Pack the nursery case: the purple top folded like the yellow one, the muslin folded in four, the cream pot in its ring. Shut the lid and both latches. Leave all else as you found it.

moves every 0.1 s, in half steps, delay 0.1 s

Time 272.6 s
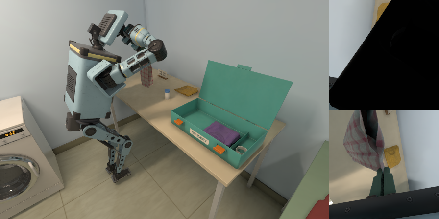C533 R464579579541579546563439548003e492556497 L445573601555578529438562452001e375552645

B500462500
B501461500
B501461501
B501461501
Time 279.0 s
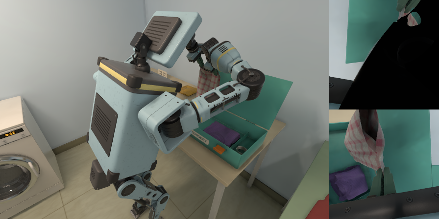C533 R579591492538582542565444551003e580568398 L561586514551582526434556450001e470564538

R509540508499500502500 L511540509
R505540504499500502500 L506540505497500500500
R506540505497500503500 L503540505497498503500
R506542505 L505542504497498503500
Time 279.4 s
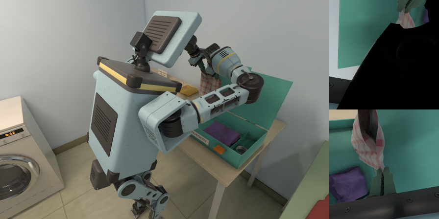C533 R581601494536584541567446551003e581573399 L563597516549584525433554448001e471569539

R503540503497500503500 L506540502497500503500
R495536493498500506500 L494536495496500505500
R483530486496500507500 L482528487495500506500
R476528482495500506500 L477526484495500506500
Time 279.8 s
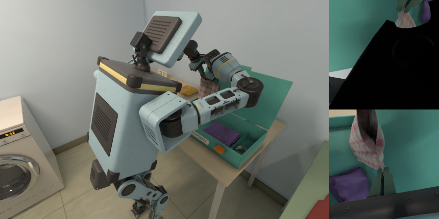C533 R579609492533586539569450553003e582577398 L561604515546586522431550447001e471573540

R476526482494500508500e502502494 L477528481494500508500
R472524477494500508500 L472526477494500508500
R468520473494500508500 L466520475494500508500e489500507
R463518472494500508500 L463518472494500508500
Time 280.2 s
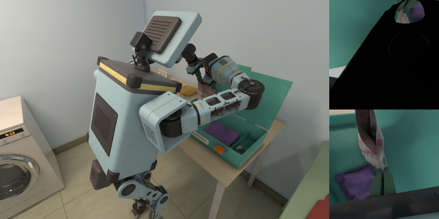C533 R573614487528589535572456555003e583578396 L554609509541589518429544445001e469574542

R463518472494500508500 L463518472495500509500
R466520475495500506500 L468520476495500509500
R472520477495500506500 L472520477495500506500
R474518478495498506500 L474518478495500506500
